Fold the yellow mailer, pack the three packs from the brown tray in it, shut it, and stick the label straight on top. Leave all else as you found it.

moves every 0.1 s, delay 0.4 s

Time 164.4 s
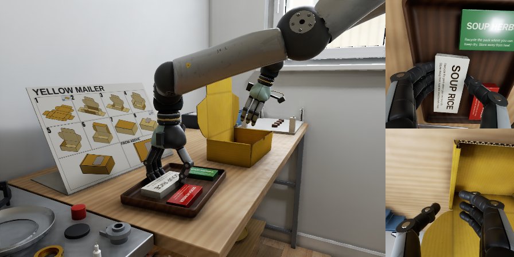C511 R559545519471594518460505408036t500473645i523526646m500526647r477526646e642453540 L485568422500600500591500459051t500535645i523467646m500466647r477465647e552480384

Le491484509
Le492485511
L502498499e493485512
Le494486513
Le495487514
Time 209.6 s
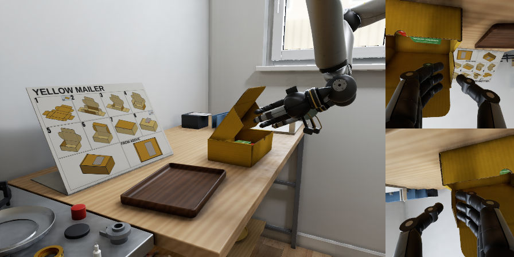C511 R583544506428548550441495419028t500477645i523522647m500522647r477522647e649443528 L555529460421545542448489415027t500523645i523478647m500478647r477479647e565437399

R497504521479493485500t500487500i500512500m500512500r500512500e546500531 L505477513474522504500e498476479
R494505522478494483500t500487500i500512500m500512500r500512500e539508522 L503483513474523504500e496491479
R493507519478494482500t500488500i500512500m500512500r500511500e524514511 L503488512475522503500e499493490
R488508513478494481500t500488500i500512500m500512500r500511500e499515498 L503490511474522503500e505485505
R483510506479495480500t500487500i500511500m500512500r500511500 L504490512474522504500
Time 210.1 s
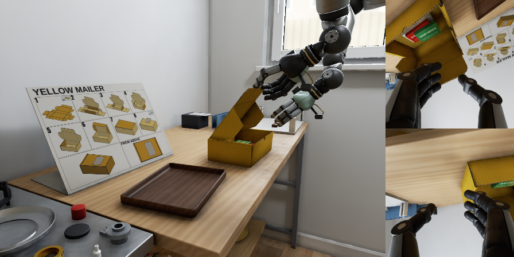C511 R589547522437574523452487413061t500460645i523539647m500539647r477539647e669432546 L558509468435561546424450458031t500525645i523476647m500476647r477477647e565408395

R481508500482496482500t500489500i500509500m500509500r500510500 L503491511477520504500
R482506497486496484500r500506499 L503492509481517503500
R485504495489496486500 L504493506484514502500
R491501495494498492500i500501499 L503495502491508501500
R498499497498500497500
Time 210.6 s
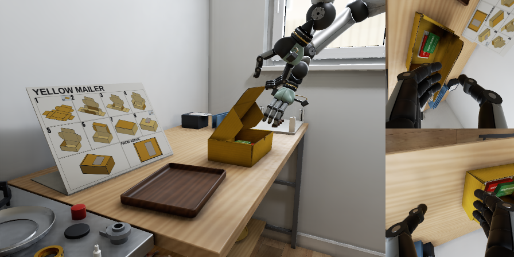C511 R583552529466593485453469417096t500443645i523557647m500557647r477556647e666438543 L560503475448577537423439519031t500525645i523476647m500476647r477477647e568400398

hold
hold
hold
hold
L500500499
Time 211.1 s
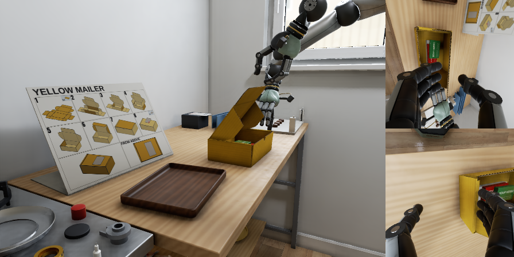C511 R578554527482594470451465420104t500438645i523560647m500560647r477560646e654442533 L561502477452582530430443543031t500525645i523476647m500476647r477477647e570397402

hold
L500500499
L500500499
hold
hold
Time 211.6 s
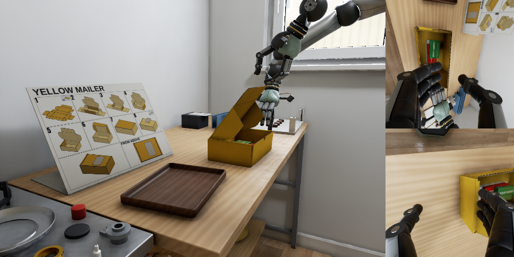C511 R578554527482594471451466420105t500438645i523560646m500560647r477560646e654442533 L560502477451582530430443543031t500525645i523476647m500476647r477477647e570398402

R499504499 L497507502t500499500i500501500r500501500
R499509498 L492515505m500501500
R500509498 L490519506
R500506500 L490518506500500501500
R501504499 L490518506
R502502499 L491516505
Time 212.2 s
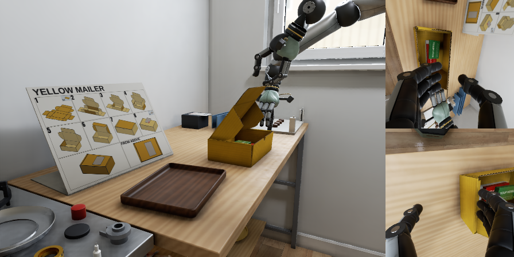C511 R577556527482594471451466420105t500438645i523560646m500560647r477560646e653444532 L559505479451582530430443543031t500525645i523477647m500476647r477477647e569400403

R502502498 L495509502
Rm500499500
Ri500499501r500500501
L501499499
Rr500499501
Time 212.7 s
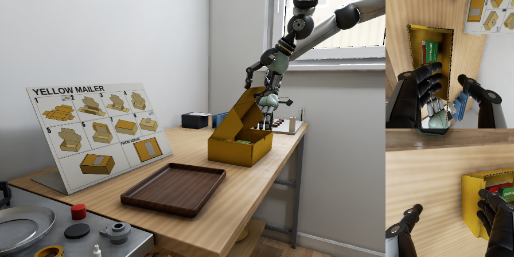C511 R577558527482594470451465420107t500438645i523561646m500562647r477561646e653445531 L553514482451582530430442543029t500524645i523477647m500477647r477477647e568407405

Rm500498500
L501499500
hold
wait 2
R501503498 Lt500497500i500504500m500503500r500504500
R501504498i500498501r500498500 Lt500495500i500505500m500505500r500505500
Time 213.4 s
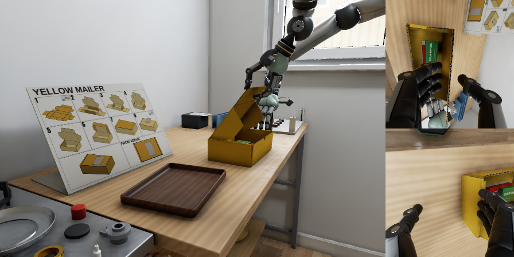C511 R577558527481593470451464420106t500437645i523561647m500561646r477561647e653445531 L553514482451582530430442543029t500524645i523477647m500477647r477477647e569407405

Li500505500m500505500r500505500
R502505498 L500499499t500495500i500505500m500505500r500506500
Rm500498501 Lt500495500i500505500m500505500r500505500
Rr500497500 Lt500495500i500505500m500505500r500506500
Ri500496501m500497501 Lt500495500i500505500m500505500r500506500
Lt500495500i500505500m500505500r500506500
Rm500496501r500496501 Lt500495500i500506500m500505500r500506500
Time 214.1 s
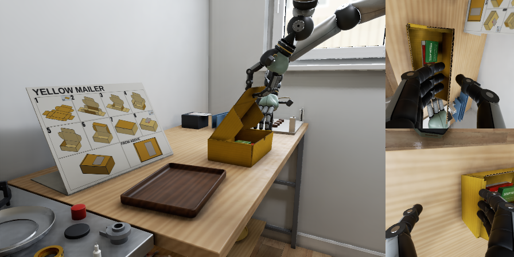C511 R577558527481593469451464421107t500437645i523562647m500562646r477562646e653446531 L554514482451582530430442543018t500519645i523483647m500483647r477484647e569407405

Ri500495501 L501500499501500501500t500495500i500506500m500505500r500506500
Rm500496501 L502503500504500507500t500495500i500506500m500505500e498513502
L504507500508500513500t500498500m500505500e496526503
Ri500495501m500496501 L506509498510500516500t500495497i500503498m500502498r500503498e498529509
Rm500496501 L506510497510500517500t500488494i500505497m500504497r500506497e500532509
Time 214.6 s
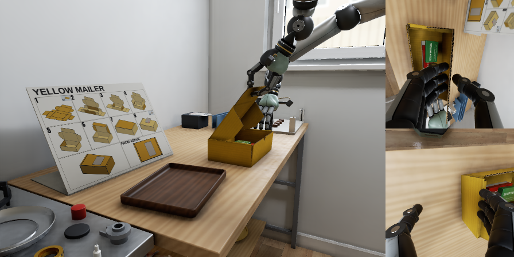C511 R577558527481593469451463421107t500437645i523562647m500562646r477562646e653446531 L554514482451581530431442543005t500512645i523491647m500490647r477492647e568408405

R502505498i500495501 L504511498510500517500t500483491i500506496m500505497r500508496e500538507
Ri500494501m500496501 L503513498510500517500t500484492r500507497
L501516499510500517500
Rm500496501r500497501 L499518501510500517500t500485493
L497520503511500518500
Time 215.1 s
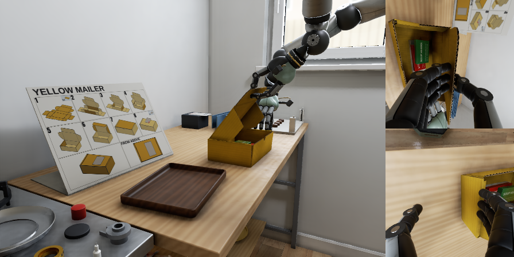C511 R577558527481593469451463421106t500437645i523562647m500561646r477561646e653446531 L555517481432561541448421532000t500511645i523494646m500494645r477495646e567423408

L495522505511500517500
L492522507510500516500i500503499m500503499
L490521508509500515500
Ri500501500r500499501 L494513507506500509500
Ri500504500 Lt500483492i500501500
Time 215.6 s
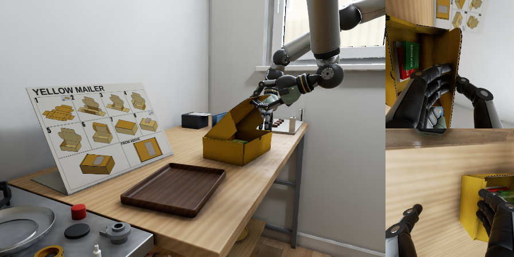C511 R576558527480593469451463421106t500437645i523561647m500560647r477560647e653446531 L555525481418528550476404515000t500512645i523496645m500495645r477495646e573442416

Ri500504499r500500501 L500501503501499500500
Rr500501501
hold
Rm500497501r500502500 L501501502
R503506493r500502500 L502501501 B501501498
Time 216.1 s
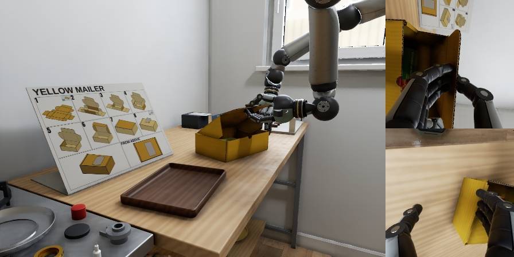C511 R577558528480593470451463421106t500437645i523559647m500560647r477559647e653446531 L551531483415509553493400505000t500512645i523497645m500495645r477494646e580450422

R503506491502497498500 L502501498501498500500 B503502495
R502506488502496498500r500503500 L503501494 B505504492
R502506485502496497500 L504501491500497499500 B507505489
R502505483502496497500 L505501489500496499500t500482491 B509506486
R502506481502495498500 L506501486501496500500 B510507484
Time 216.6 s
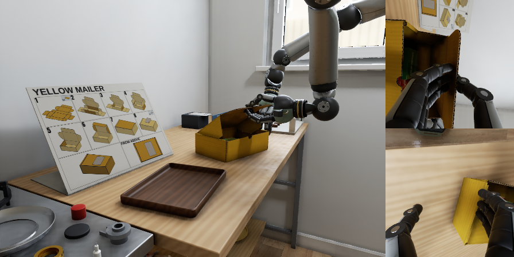C511 R577558528479593470451463421106t500437645i523560647m500561647r477559647e653446531 L551531483415508552493400505000t500512645i523497645m500495645r477494646e579451422

R502506480501495498500r500504499 L506501485501496500500 B511508482
R502506479501495497500 L507501484501496500500e496516482 B512508481
R502505479502494497500m500497500 L507501484501496500500 B512509480
R502505479502494498500 L507501484501496500500i500500501m500502499 B512509480
R502505480502495498500r500504500 L506500484501496500500 B512508481
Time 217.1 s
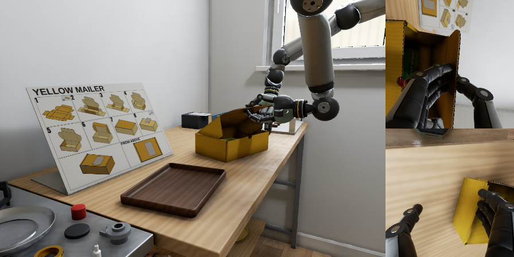C511 R577558528479593470451463421106t500437645i523560647m500561647r477560647e653446533 L551531483415509552493400505000t500512645i523497645m500495645r477494646e569455420

R502505481502495498500 L506500486500496500500 B511508482
R502505483502495498500m500496501 L506501488500496500500 B510507484
R502505485501496498500m500496502 L505501490501497500500 B508506486
R502505487501497498500 L504500493501497500500t500482490i500501498 B507505489
R503505490502497498500 L504501496 B505503492
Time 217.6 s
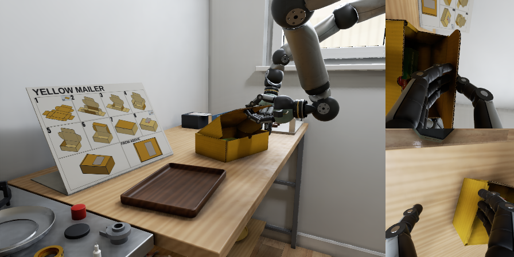C511 R577558528480593470450464421107t500437645i523560647m500562646r477561646e652445534 L551531483415509552493400505000t500512645i523496646m500495645r477494646e558462419

R502505492m500495502 L502501499 B503502495
Rr500502500
hold
Rm500494501
Rr500502500
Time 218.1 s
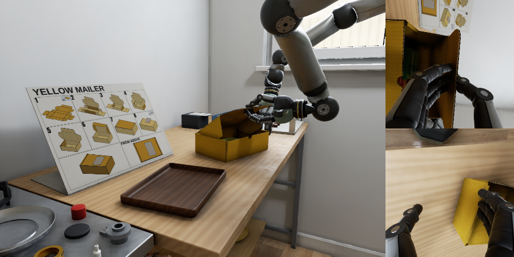C511 R577558528480593470450464421107t500437645i523560647m500562646r477562646e652445535 L551531483415508553493400505000t500511645i523496645m500495645r477494646e554465419

Li500501501m500502500
hold
Rr500501500
Rm500494502
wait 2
R500495503500500500500 L500499499500500500500t500478488i500503498m500504498r500510496
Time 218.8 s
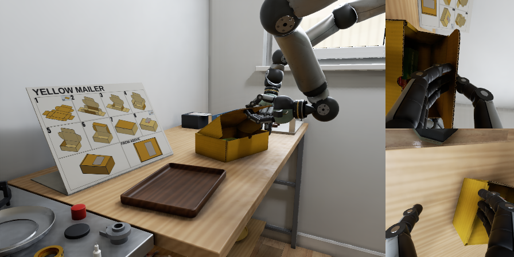C511 R577558528480593470450464421106t500437645i523560647m500561647r477561647e652445535 L551531483415508553493400505000t500511645i523496646m500495646r477494646e554465419

R501491504500501500500 L500499498t500470481i500508496m500509496r500515494
R503491501501508499500m500498500 L499499498t500469479m500510495r500517492
R508495495502515498500m500503499r500499500 L500499497i500509496m500511495
R510497493502519499500m500504499r500499500 Lr500518492
R509498493501518499500m500504499
R506502496500511499500
R502505498 L500499499
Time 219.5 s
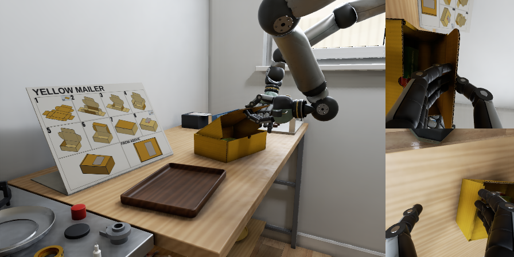C511 R578555529477593473441464428102t500437645i523560647m500557648r477562647e657443539 L551531483416509553493400506000t500510644i523496646m500494646r477493646e553465418

R500507499500501500500
R500506499
R501503499
hold
hold
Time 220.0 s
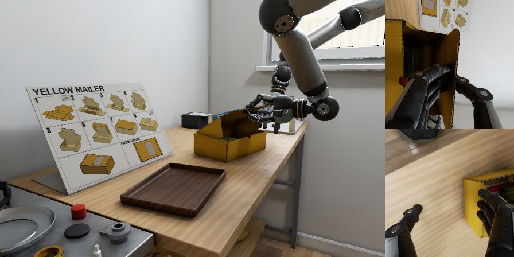C511 R580557527474594478429466439106t500437645i523560647m500561647r477561647e661445541 L551531483415509553493400506000t500510644i523496646m500494646r477493647e553465418

R501496499
R500492499
R497493500500498500500
R495497500501497500500
R493499500501497500500
R493499500500497500500
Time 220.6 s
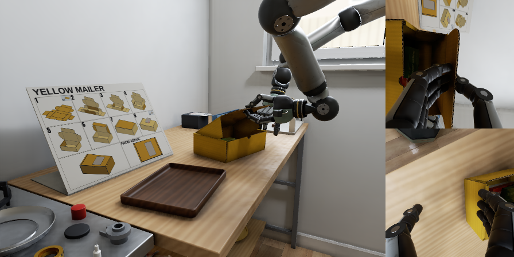C511 R580557527474594478429466439106t500437645i523560647m500561647r477561647e661445541 L551531482415509553493400506000t500510644i523496646m500494646r477493647e553465418

R496501499
R500504499
R502506499
R502506500
R503507500
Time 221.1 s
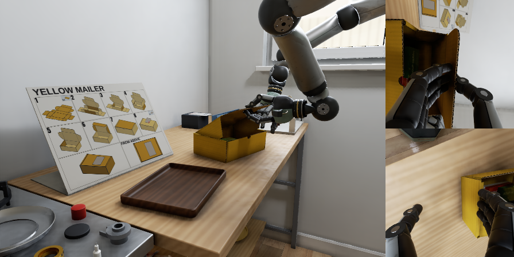C511 R577556528475594477432466436106t500437645i523560646m500561647r477561647e658445539 L551531482415509553493400506000t500510644i523496646m500494646r477493647e553465418

R503509500
R503510500r500497500
R504512500i500496502m500495501r500495501 Li500508497m500510496r500519491
Ri500494502m500493501r500493501
R503510499i500492503m500492502r500492502
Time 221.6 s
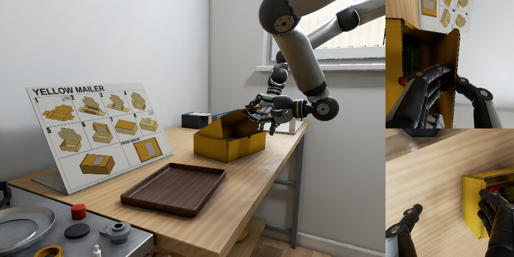C511 R577558528474593476432464436109t500437645i523563646m500564646r477564646e658447538 L551531482415509553493400506000t500510644i523496645m500494646r477493647e553465418

Ri500491503m500490502r500490502
Ri500490503m500489502r500489502
Ri500489503m500488502r500489502
R504512499503501494500i500488504m500488503r500488503
R504515500501501493500i500487504m500487503r500488503
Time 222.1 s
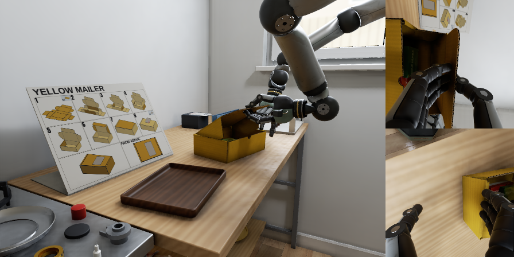C511 R577559528472592474433462436111t500437645i523566645m500566645r477566645e659448538 L551531482415509552493400506000t500510644i523496646m500494646r477493647e553465418

R505518500501501492500i500487503r500487503
R505519500501502491500i500486503m500485503r500485503 L500499500
R505519500i500485503m500484503 L497495503
R504518500504501491500i500484502m500483503r500482504 L494490506
Ri500483502m500482503r500481504 L493489507
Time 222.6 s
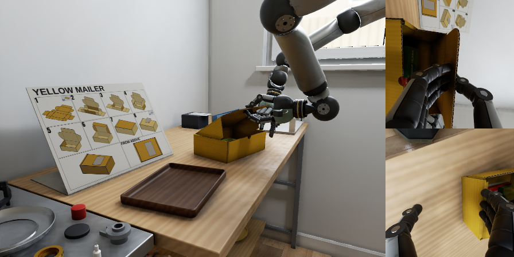C511 R577560528473591470434460437111t500437645i523565646m500566645r477566645e657449537 L551531482415509552493400506000t500510644i523496646m500494646r477493647e553465418

Ri500483502m500481503r500480504 L492490508
Ri500483502m500481503r500479504 L491490509
Ri500482502m500481503r500479504 L490491509
Rm500480503r500478504 L489493510
R506519501m500480503 L489494511i500507498r500520490
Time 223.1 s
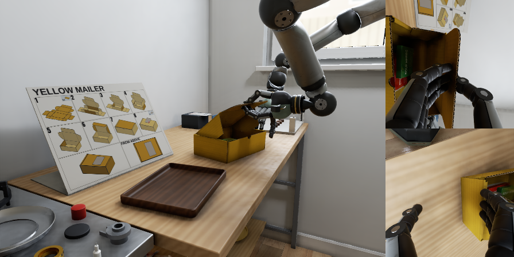C511 R576560528473591468434458438110t500437645i523564646m500564646r477565645e656450536 L549527485415509553493400506000t500510644i523496645m500494646r477493647e551461418

Ri500483502m500480503r500478504 L492497507
Ri500483502m500480503r500477504 L495501504
Ri500482502m500479503
Rr500476504
Ri500501500m500478503
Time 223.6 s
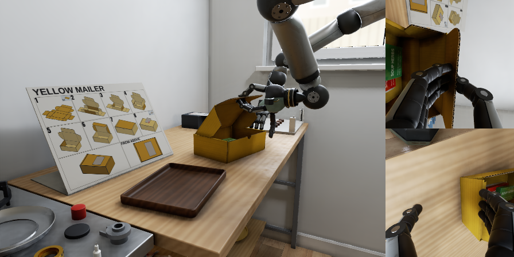C511 R576559528473591468434458438108t500437645i523562646m500563646r477564645e656450536 L545522488415508553494400505000t500510644i523496646m500494646r477493646e550458420

Ri500512499m500477503r500474504 L495505504502500501500t500473483i500504498m500507497r500516492
Ri500514499m500476503r500473504 L493510507504500504500t500477486i500502500m500505498r500514494
Ri500509499r500472504 L491515509506500506500t500479488i500501500m500504499
Rm500475503 L490517510506500506500t500481489m500503499r500512495
Ri500502499m500474502r500471503 L491516510505501505500t500483491r500510496
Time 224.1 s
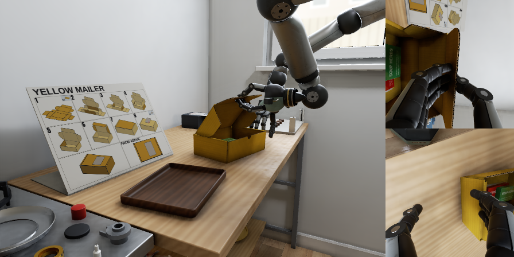C511 R576560528472591468434458438109t500437645i523551648m500564646r477565646e656450536 L545522489415507553494400504000t500510644i523496646m500494646r477493646e551458420

Rr500470503 L490514510504501504500t500484492i500505498m500503499r500509496
Rm500473502 L491510509504500503500t500486493r500507497
Rr500470504 L495506506i500508497
Rm500473502r500469504 Lt500487493r500506497
Lt500488494i500510496
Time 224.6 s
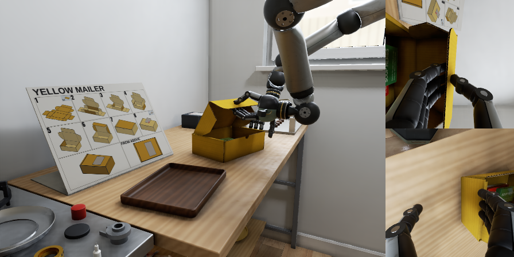C511 R576559528472591468434458438108t500437645i523560647m500563646r477564646e657450536 L540529493415493553505400494000t500508643i523491648m500493646r477496646e559462430

Rm500473502r500469503
Rm500493500r500466503 L500502500t500493497i500505498m500503499r500503499
Rm500516499r500462503 L502501498t500499500i500501500m500501500r500501500
Rm500521498r500460503 L503501497t500501500i500499500m500499500r500499500
Rr500459503 L504501496
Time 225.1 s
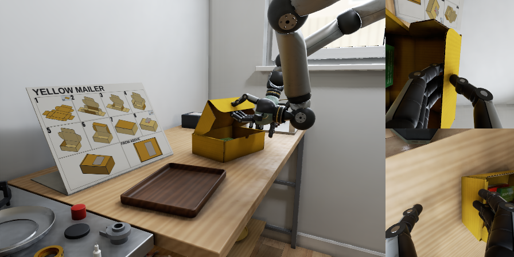C511 R576560529472591469434458438086t500437645i523561646m500541648r477568645e657450537 L539530494415490552506401492000t500508643i523490648m500492647r477496646e560463431

Rm500508499r500458503 L504501495i500498500m500498500r500499500
Rr500457502 L504500495t500500499i500498500m500498500r500498500
Rr500455502 L507500491497501498500t500503499i500495500m500495500r500495500
Rr500454502 L513499484493502494500t500509500i500492499m500491500r500488500
Rr500453502 L518495479491503491500t500515501i500490499m500488500r500486501
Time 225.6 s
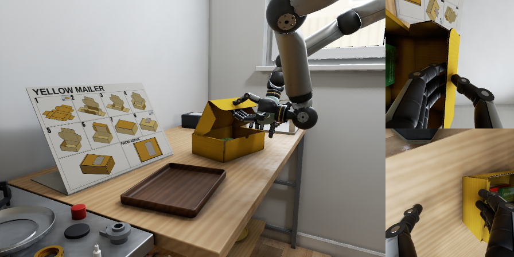C511 R576560529472591469434458438104t500437645i523561646m500559647r477568645e657450537 L541529492415491552506400492003t500512644i523489648m500491647r477495646e559463429

Rr500452501 L519492476489504489500t500519501i500489499m500488500r500485501
L518490477488505488500t500518500i500489499m500488500r500486500
L517487478486505486500t500513501i500489500m500488500r500487500
Rr500452500 L510480486486506485500t500510501i500489500m500488500r500487500
L496469500488509484500t500510501i500488500m500488500r500488500
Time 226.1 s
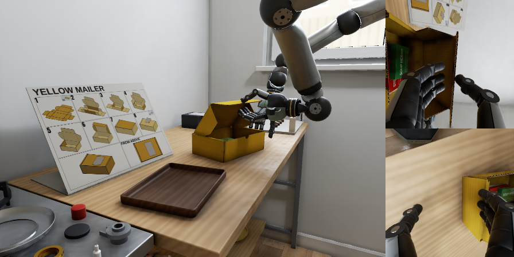C511 R576560529472591469434458438106t500437645i523561646m500561647r477567645e657450537 L549527483418508556494400506027t500525644i523479647m500479647r477481647e551460419

Rr500452500 L488467509490509486500t500508500i500490500m500490500r500490500
L489475508493506490500
L492483507495504493500t500501500
Rm500501500 L490486506495502494500e520419533
L488485504495502494500e518430511
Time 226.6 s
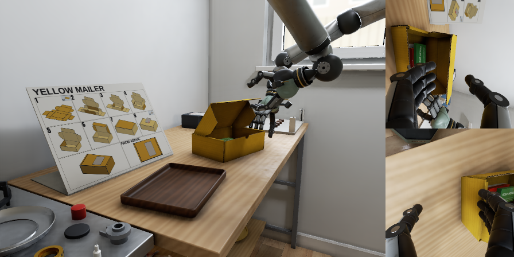C511 R576560529472591469434458438105t500437645i523561646m500560647r477565645e657450537 L552515479433542561470410531061t500541645i523462647m500462647r477462647e540438407

L490486503495502493500e505453483
L484489512492502491500e495475469
L476495523488501488500e491492470
L472502529485501486500e491504479
L474507528483500484500e493513492
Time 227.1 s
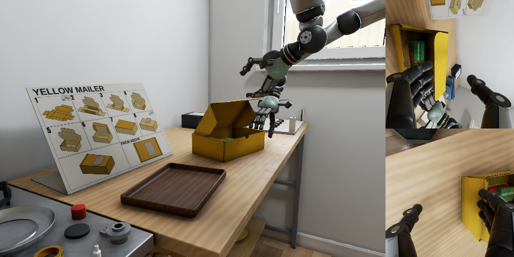C511 R576560529472591469434458437106t500437645i523561646m500560647r477565645e657450537 L548506481443555560462417540066t500543645i523459647m500459647r477459647e546401416

Rm500502499 L483507519488500488500e496512499
Le498506500
hold
L500500499500500500500
L499501500
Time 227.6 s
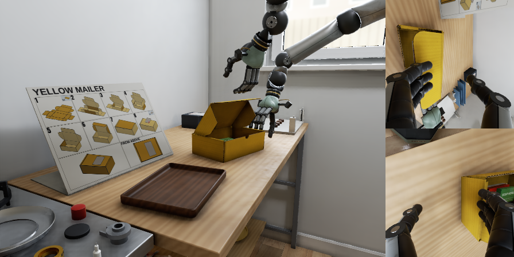C511 R576560529472591469434458437105t500437645i523561646m500560647r477565645e657450537 L537507494459580544446440559065t500542645i523459647m500459647r477459647e542402407

Rm500502500 L498506502496500496500e499507502
L498513503490499491500e498514505
L498516503488499489500e499518510
L499516503488499489500e500519512
L501515499492500492500e500515509
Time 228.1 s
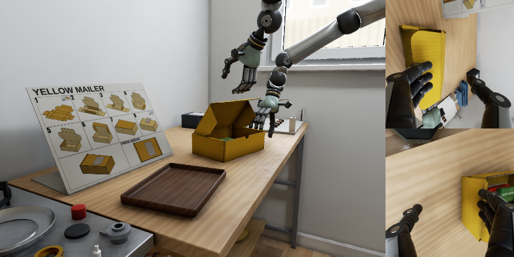C511 R576560529472591469434458437106t500437645i523561646m500560646r477565645e657450537 L537508494462582542444443561065t500542645i523459647m500459647r477459647e542404407

L504514496496500496500e500509505
L505514494498500498500e499508501
L505514494
Rm500503500 L505514495499500499500
L504515495499500499500
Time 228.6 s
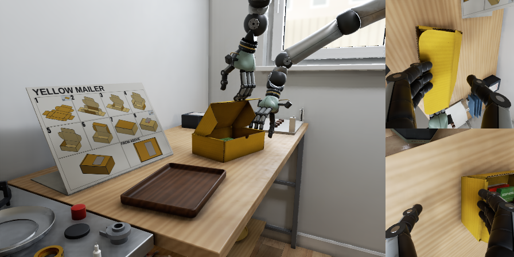C511 R576560529472591469434458437106t500437645i523561646m500560647r477565645e657450537 L537517493475593527436463568065t500542645i523459647m500459647r477459647e541412411

L504515496499500499500
L503516496498500499500m500499499r500499499
L503516497498500499500
L503516497499500499500
L502516498r500499500
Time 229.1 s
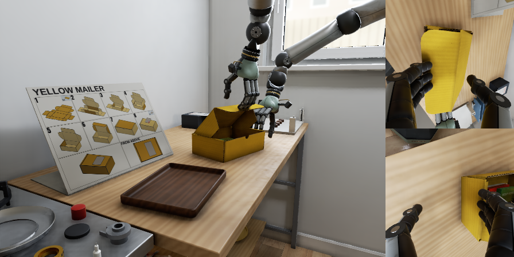C511 R576560529472591469434458437106t500437645i523561646m500560647r477565645e657450537 L540524490477594525436466569065t500542645i523459647m500459647r477460647e541416412

L500516499501500501500
Rm500504499 L500516499503500503500i500499500m500500501
L499516501505500504500
Rr500453500 L496514504505500504500e497519494
L492511508504500504500m500501500e498519496
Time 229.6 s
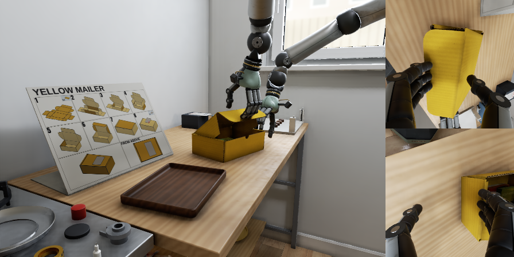C511 R576560529472591469434458437105t500437645i523561646m500560647r477565645e657450537 L542533488478595523435468569066t500542645i523459647m500458646r477459646e541421413

L490509510501500501500e501510504
L489508511497500497500r500501501
L489509511494500494500m500502500
L489509511492500492500m500503500
L493506508494500494500i500502499r500503500
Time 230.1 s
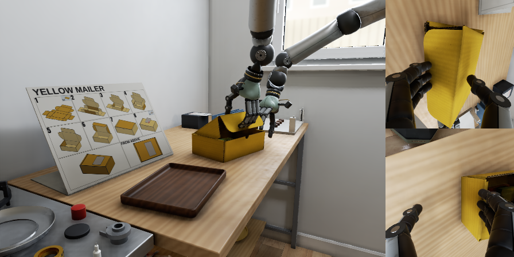C511 R576560529472591469434458437105t500437645i523561646m500560647r477565645e657450537 L540539491473592529437460567067t500542645i523458647m500457647r477458646e541428412

Lm500504499
Li500503500
Rm500505498 L498501501500500500500r500503500
L498501501m500503500
Rm500505499
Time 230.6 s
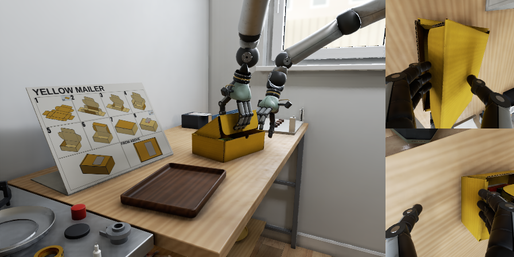C511 R576560529472591469434458437106t500437645i523561646m500560647r477565645e657450537 L536542494482596519434474570067t500542645i523458646m500458647r477458647e544430419

L498501501499500499500
L499503503495500496500
L499505504492501493500
L500508504490501491500
L501510502490500490500t500499500
